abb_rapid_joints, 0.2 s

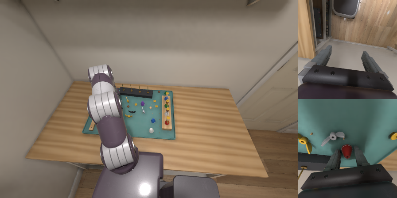R joints 67 44 36 70 -2 11 3, 260 -664 822, 12 -31 -94, 93 38 0, 44. L joints -16 9 14 103 0 54 16, 404 88 1074, 0 0 -100, 0 100 0, 94. Torso joints 719. Base. Head -86 52. Camera -53 -77 1588, 4 -61 -79, -100 -7 0
T_ROB_R: MoveAbsJ [67.0,44.0,35.9,69.8,-2.4,10.5,3.2], vmax, fine, tool0;
T_ROB_R: g_MoveTo 44.2;
T_ROB_L: MoveAbsJ [-16.1,9.1,14.0,103.3,0.0,53.6,16.1], vmax, fine, tool0;
T_ROB_L: g_MoveTo 94.0;
Set_torso [718.9];
Set_base [0.0,0.0,0.0];
Set_head [-85.9,52.1];

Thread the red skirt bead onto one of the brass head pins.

T_ROB_R: MoveAbsJ [67.0,44.1,35.9,69.7,-2.4,10.6,3.1], vmax, fine, tool0;
T_ROB_R: g_MoveTo 41.2;
Set_base [0.0,0.1,0.0];
Set_head [-85.8,52.1];
